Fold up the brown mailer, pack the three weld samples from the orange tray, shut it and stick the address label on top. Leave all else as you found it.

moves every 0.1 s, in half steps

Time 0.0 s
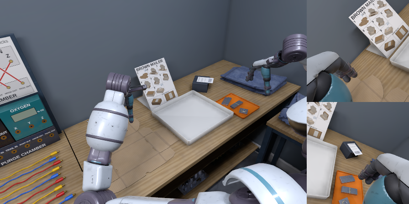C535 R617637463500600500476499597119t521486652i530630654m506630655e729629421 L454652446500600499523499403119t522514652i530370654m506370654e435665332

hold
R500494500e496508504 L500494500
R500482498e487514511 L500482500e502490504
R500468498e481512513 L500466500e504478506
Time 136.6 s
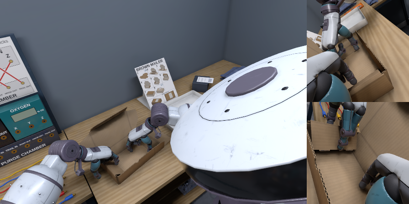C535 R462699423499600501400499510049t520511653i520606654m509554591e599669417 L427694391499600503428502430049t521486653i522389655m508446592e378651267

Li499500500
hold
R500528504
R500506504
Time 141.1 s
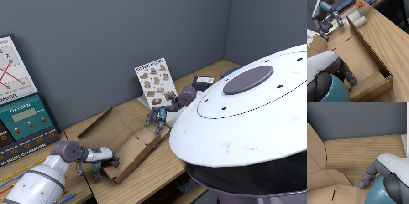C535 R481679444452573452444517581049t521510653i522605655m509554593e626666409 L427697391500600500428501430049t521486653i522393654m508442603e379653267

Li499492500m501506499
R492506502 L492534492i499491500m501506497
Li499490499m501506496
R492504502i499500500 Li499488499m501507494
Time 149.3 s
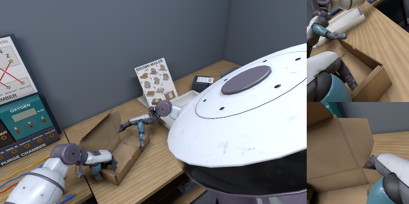C535 R450690433458564435422511562119t526467640i529649639m506648641e597680410 L426701390501600499429500430030t522477654i522410655m509445591e379654266

Rt496499499i500501500m500501500
hold
L500504500500498502500t499500500i500497500
R500508498t496502501 L502500500502494502500t499505500i500492500m500500501
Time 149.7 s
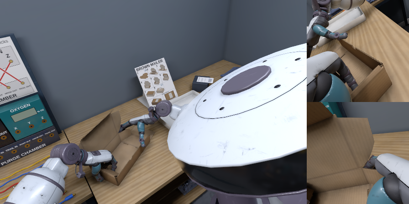C535 R449690433458564435422511561119t525465638i529650639m506648641e597680410 L426701390501600499429500430030t522477654i522410655m509445591e379654266

Rt496503502i500499500 L504498500502490502500t499511500i499486500m500500502
R502506498t496504503i500498501m500499500 L504496504500486502500t499512500i499486500
L502496506500486500500
Rt496501500i500500501m500501500 L502498506500486500500m500501501
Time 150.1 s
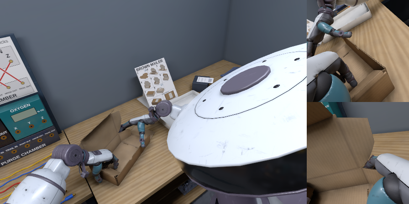C535 R450690433458564435422511561119t525466640i529650639m506648641e597680409 L427700391500600499435500424048t521488654i521395655m509445592e379654265

Rm500501500 L502496506500486500500
Rt496500500 L502492506500486500500
Ri500499500 L502486506502486500500m500500501
L500482506506486498500
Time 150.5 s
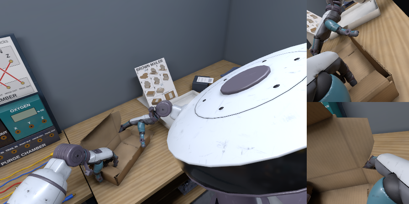C535 R450691433458564436422511562119t525465639i529650639m506649641e598680409 L427698392500600500444500417051t521491654i521393655m509446593e379653265

L500474504512486493500
R500506498t496503501 L498468502519488489500e496492458
L498466498525492485500t500499499m500500499
R500506498 L496466494527494482500
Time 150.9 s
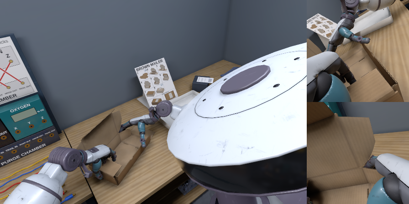C535 R450691433458564436422511562119t525464638i529650639m506649641e598680409 L427692393505599510451511413052t521492654i521393655m509446594e378652257

Rt497503502 L495472490529496482500
L495476490529498484500t501497500
L498486492523500487500
hold
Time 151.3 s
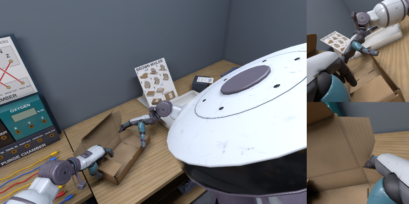C535 R450690433458564436422511562119t525464639i529650638m506649641e598680409 L427686391517593531456535417052t521492653i521393655m509446593e379653245

L500500502504500498500t500497500
Rt498502501
Lt500496500
hold
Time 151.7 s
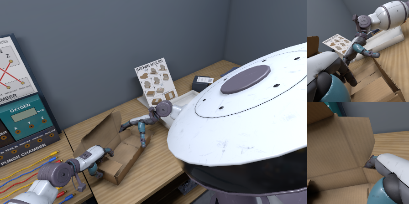C535 R450691433458564435422511562119t525464639i529650638m506649641e598680409 L427686392517593533456537418052t521491653i521393655m509446593e379653244

Lt500497501i500501500
R500504498500500500500 L498500500504500498500t500499500i500505500
R500502500498500496500 L496500498506500496500i500508500
R498500502496500496500t497503501i500498501m500499500 L496502494506500496500t500499500i500510500
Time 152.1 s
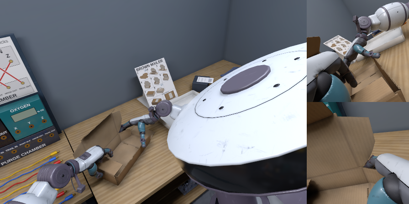C535 R450691433459564435422513561119t524465639i530650638m506649641e597680410 L427686391519592535457540419049t521491653i521398655m509446593e380653243

R496498504t498502501 L496502494506500498500t500499500i501511500
R496498506498498498500t500502501m500499501 L498502494504500498500t500490500i501506499m500500499
R498498506 L498502494504500498500t501477499i502514498m500500496
R498500504500500500500 L498504494t502466495i504524494
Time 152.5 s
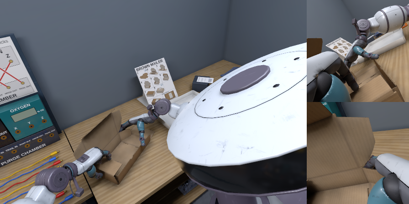C535 R450690434460563434422515561119t523466640i530649639m506649642e596679411 L426686390520590538458543420040t522487653i522408654m509446592e380653240

R500500500502500502500t501501501i499499501 L498504496496500502500t502468494i504526494m500500496
L500504498490500507500t502472493i503520494m500500496
R500502498 L502506502484500509500t501483496i501510498m500500496
Ri501498501m500499500 L502508506479500511500t500492499i500502501m500500496
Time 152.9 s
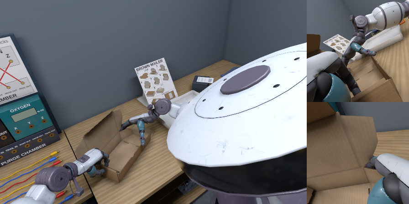C535 R450690434460564434422514561119t524466640i528650639m506649642e596679411 L426687389517593532456537418002t523460650i525430650m509446586e379652241

L502508508475500513500t500500501i499497503m500500496
Ri501497502 L502508508471500516500t500503501i499493502m500500496
Rm500498501 L504510508469500518500t500499501i499497502m500500496
Rt500502501 L504512508469500518500t500499500m500499498
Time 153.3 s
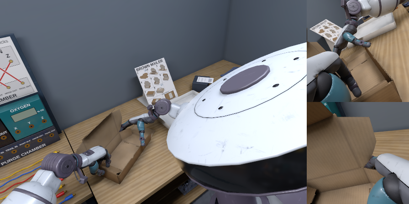C535 R450690434460564434422514561119t525466640i529649639m505649642e596679411 L426689389507599514453515413008t523464652i524425653m509446581e378651252

Rt500503502i501497502m500498501 L504514508471500516500t500500501i500500501m500499500
Ri501496502m500498501 L502508506481500511500t500501501i500499501m500500503
Rt500504502m500497501 Li500498501m500500505
Rt499504502i500495502m500496501 Lm500500505
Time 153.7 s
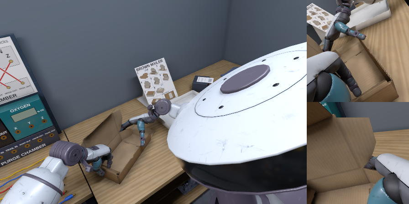C535 R450690434460564434422514561119t525468641i529648640m505648642e596679411 L426691390500600500453500412011t522466653i524424654m509445582e377651262

Rt499506503i500495503m500495502 Lt500498500i500501500m500500505
Rt499506503i500494504m500495503 L500502500
Rt499506503 Lt500498500i500501500m500500503
Rt498507503i501494503m500495502 Lm500500502
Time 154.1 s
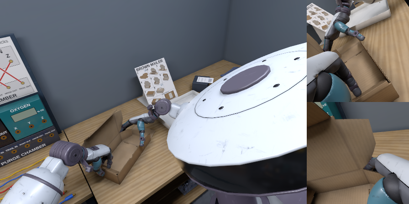C535 R450690434460564434422514561119t526473644i528645643m505645644e596679411 L426691390500600500453500412012t522466654i524423655m509446588e377651262

Rt498507502i501493503m500494502 Lm500500502
Rt498507503i501492504m500493503 Lm500500502
Rt498508503i500492504m501493503
Rt498509504i500491504m501493503 Lt499499499
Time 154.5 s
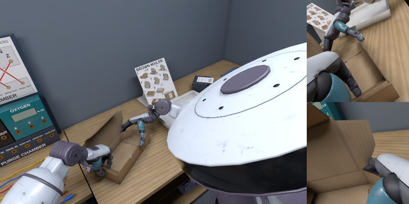C535 R450690434459564434422514562119t525475645i529643644m505642646e596679410 L426691390500600500453500412012t522466654i524423655m509446590e377651262

Rt498511504i500490505m500493503
Rt498512504m500493503
Rt498508502i501493503m500495502 Lm500500501
Rt498504501i501495502m500496501
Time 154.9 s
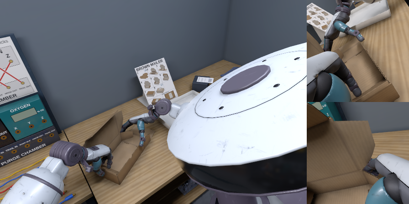C535 R450690434459564435423513562119t525475645i529643645m505641647e596679410 L426691390500600500453500412012t522467653i524424655m509446591e377651262

Rt497502500i501497501m500497501
Rt497500500i500498501m500498501 L498500498t500499500
R500504498500498502500t497499500i500499501m501499501 L498502492500498500500t500499500
Rt497499499 L495504488t500501500i500499500
R500504498500498502500t497499499i500499500m500499500 L495502488500498500500e495490486
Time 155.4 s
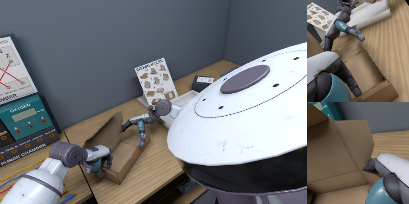C535 R450690434458563435422512562119t524474644i529644645m506642647e597680410 L426691389500600500454500411012t522467653i524423655m509446591e377650260

R500504500t499499499 L495502490t500502500i500499500
Ri500500499 L495504490t500502500i500499500
L495506490t500505500i499496500
Rt500501500i500500501 L493506490t500507500i499490499
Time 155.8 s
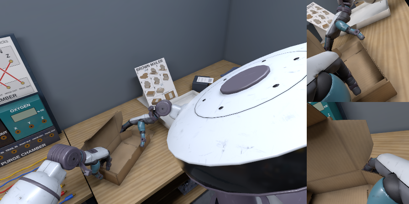C535 R450691434458563435422512561119t523473643i529643644m506642647e597680410 L425692387500600500454500411018t522470653i523419655m509446591e377649258

Rt500503501i500498501 L496508492t500509500i498485499m500500501
Rm499498500 L496512494i498486499
Rt501502501i500498501 L498514496t499502500i498490499m500500501
Rt500500501 L498516498
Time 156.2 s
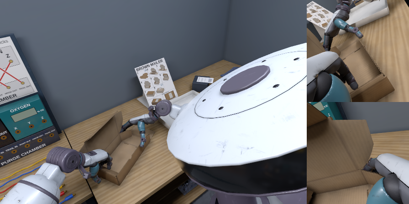C535 R450691434459563435422512561119t523474644i529643645m505642647e597680410 L424694385500600500454500411034t522478653i521403654m509446592e377649256

Rm500499501 L500516500i499499500m500500501
R498500500500500500500t499499500 L500522500t500499500i500502500
Ri500499500 L498526498i500504501m499500504
L498530496i500505501m499499505
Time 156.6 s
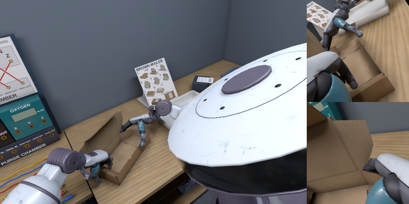C535 R450690434458563435422512561119t523473644i529643645m505642647e597680410 L424695386499600501454500411033t521477653i521402654m509446588e377650256

Ri501500500 L498532496i500505501
L498534496
Rt499499499m500499500 Li500504500m500499507
L498532494m500499508
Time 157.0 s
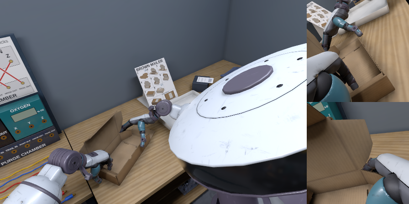C535 R450690434458563435422512561119t523473644i530643645m506642647e597680410 L424695386499600501454501411031t521477653i521406655m508445586e377650256

Ri499500500 Li500503500m500500509
Rt499501500 Li500503500m500500511
Rt499502501
R498502502i500499500 Li500503499m500500512
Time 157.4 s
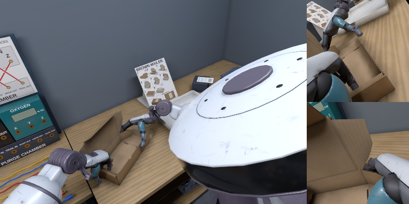C535 R450690434458563435422512561119t522473643i530644645m506643647e597680410 L424695386499600501454500411031t521477653i521407655m509445586e377650256

Lm500499513
Li500503499m499499514
Rt500499500 Lm499499515
Li500503500m499499515
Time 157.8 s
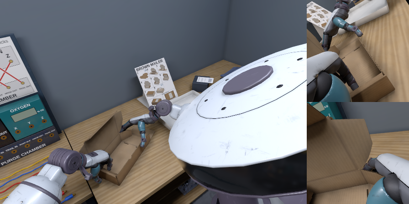C535 R450690434458563435422512561119t522473644i530644644m506643647e597680410 L424695386499600501454500411030t521477653i522408654m508446588e377650256

Lm500498516
Lm500498517
hold
Ri500500501 Lm499497516
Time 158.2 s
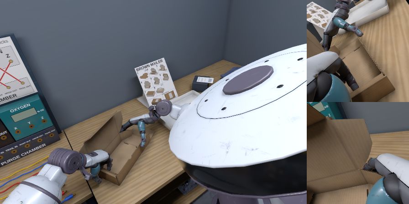C535 R450690434458563435422512561119t522473644i530643644m506643647e597680410 L424695386498600501454501411028t521477653i522408655m509448591e377650256

hold
Li500502500m499496515
Lm499495515
Lm499495514
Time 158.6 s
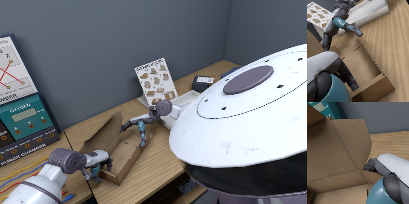C535 R450690434458563435422512561119t522473644i530644645m506643647e597680410 L424695386498600501454501411028t521477653i522409655m509447593e377650256

Li500501500
Li500499500m499497511
Li500498500
L496532496t500497500i500503500m500499502
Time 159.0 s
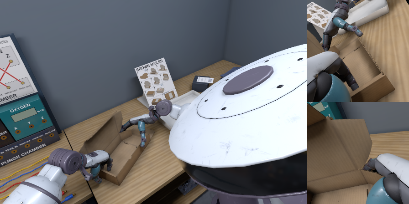C535 R450690434458563435422512561119t522473644i530644645m506643647e597680410 L425695386498600502454501411029t521476653i522409655m508446595e377650256

L498526496t500495500i500505500m500500499
L498520494t500495500m500500499
Rt499500500 L498514494t500495500i501505500
L498510496t500496500i501505500
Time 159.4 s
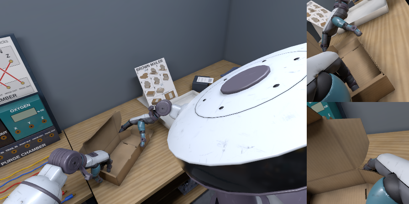C535 R450690434458563435422512561119t522472644i530644645m506642647e597680410 L425696386499600500454500411021t522471653i523415655m509445590e377650256

L498508496t500496500i501505500
L498506496t500496500i500505500
L500504498t500495500i500505500
Rt499501500i500499500m500499501 L500504498t500495500i500499500
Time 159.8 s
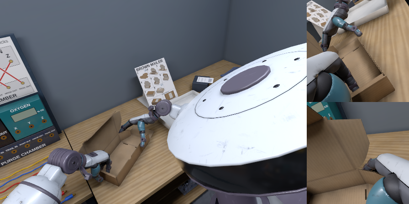C535 R450690434458563435422512561119t522472644i530644645m506642647e597680410 L424695385499600500454500411014t522467653i523419655m509445591e377650256

L500504500t500495500i500498500
L500502500t500495500
L500502500t500495500
Rt501500500 L500502500t500495500
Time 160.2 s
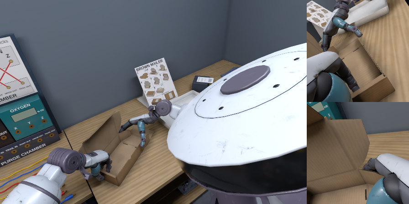C535 R450690434458563435422512561119t521473644i530643645m505642648e597680410 L425695385500600500454500411008t522460653i523417655m509446592e377650256

Lt500495500
Lt500496499i501505499
Lt501483494i502519495m500500498
Lt503471488i505530489m500500496
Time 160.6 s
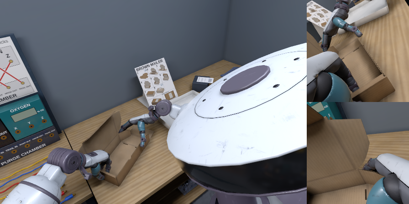C535 R450690434458563435422512561119t522473644i530643645m506642648e597680410 L424695385500600500454500411001t522456653i524426653m509445591e377650256

L500502500t504466485i505530488
Lt504465484m500500496
Li504521491m500500496
hold
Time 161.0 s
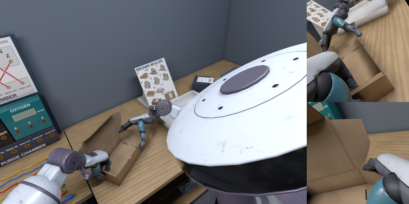C535 R450690434458563435422512561119t522473644i530643645m505642648e597680410 L424695385500600500454500411000t522453652i525430652m509445585e377650256

Lm500500496
Lm500500496
hold
Lm500500497
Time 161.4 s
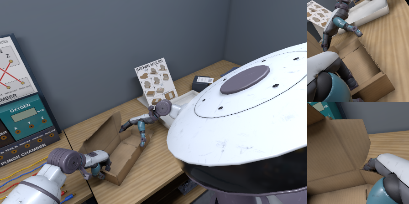C535 R450690434458563435422512561119t522473644i530643645m505642648e597680410 L424695385500600500454500411000t523453652i526430652m509445581e377650256

L502504500t503474489i502518492
L502512498500500500500t502478492i501514495m500499498
L502518498500498500500t502481493i501511496
L502524498t502483494i501509497m500500499
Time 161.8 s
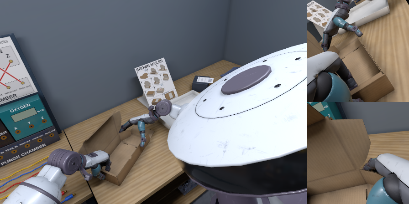C535 R450690434458563435422512561119t522473644i530644645m505642648e597680410 L425695385500600501455501411000t522453652i525429652m509444579e377650255

L500528498t502484494i501508497
L500530498t502486495i502510497
L500530500t502487496i502510497
Lt501488496
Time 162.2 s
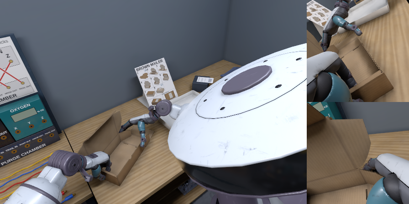C535 R450690434458563435422512561119t522473644i530644645m505642648e597680410 L425697385500600501455501411000t522452651i525428653m509444577e377651255

R498502500 Li501509497
Rt499500500 Lt501488496
hold
L500520500i501508498
L500510500
R500502498500500500500 L498506500498502500500
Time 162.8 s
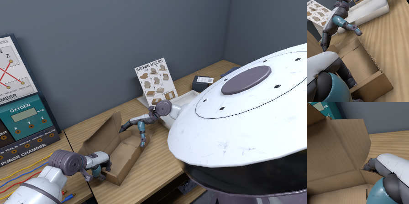C535 R450691434458563435422512562119t521473644i530644645m505642648e597680410 L425696385500600500455500411000t522452652i524428653m509444578e377651255

R504500496500504500500 L494506502498506500500t501489496
R507502490500512500500 L488506503500512500500
R513502485500518500500 L480506503500518500500
R515504479500522500500 L474506505500522500500
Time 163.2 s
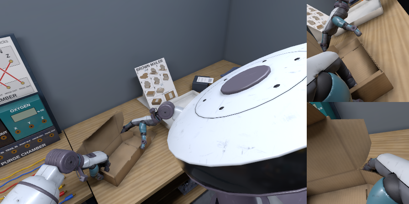C535 R452691432452563439428512569119t521473644i530644645m505642648e601681408 L422696385500600500446500416000t522452651i524428653m509444578e377650256

R517502477500526500500 L472506508498526500500
R517502475500526500500t501500500 L473506510498528500500
R516502473502526500500 L473506512500528500500
R514502471500526500500 L473506512500528500500e500496528
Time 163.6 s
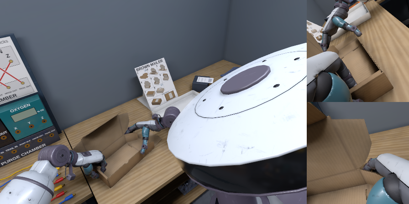C535 R455691427441564450443512581119t522473644i530644645m505642648e609684402 L417696387500600501431501428000t522452651i524428653m509444578e377650260

R512502469500528500500 L473506512498528500500
R510502471500526500500 L477506513498526500500
R509500477500520500500t499500500 L483506511498522500500
R507500484500514500500 L486506509498516500500
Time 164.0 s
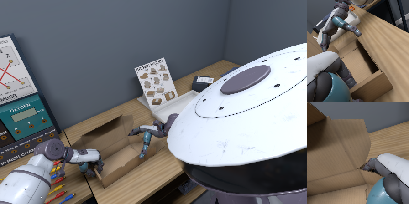C535 R457691422433563460458512590119t521473644i530643645m506642648e612690395 L413696389500600500419500441000t522452651i524428653m509444578e377650266

R503500490500510500500 L490506507
R500502494 L494506504500504502500
hold
Rt501500500
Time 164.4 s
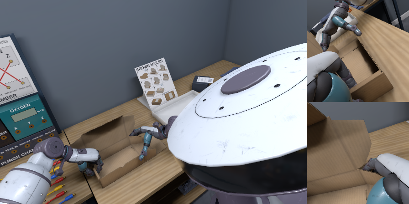C535 R457691421432563463461512591119t521473644i530643645m505642648e612692392 L412696390500600500418500443000t522452651i524428653m509444578e377650268

L498506500498500500500
Li502510497
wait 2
R498500498m500499500
R496500498498498498500i500501500m500501500
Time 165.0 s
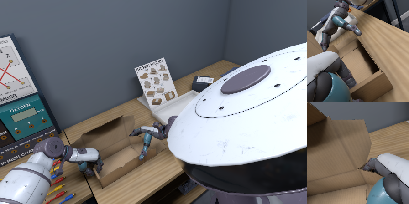C535 R457691421432563463461512591119t522473644i530643645m505642648e612692392 L412696390500600500418500443000t522452651i525428653m509444578e377650268

R494498496496496496500t498499499i500501499m500501499
R494498496496496496500t497498499i500501499m500502499
R494498496496496498500t497498499i500501499m500501499
R500492502494498498500t502494497i500505496m500504496
